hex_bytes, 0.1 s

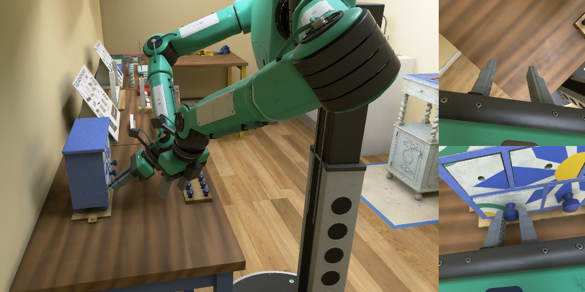R -307 554 1024, -79 58 -18, -23 0 97, 20. L -106 440 789, -31 90 29, 68 0 73, 46. Base. Camera 625, 0 39 92, 100 -1 0

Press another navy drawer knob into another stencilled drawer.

80D7F7812800800800E81800800800800800800948800800800
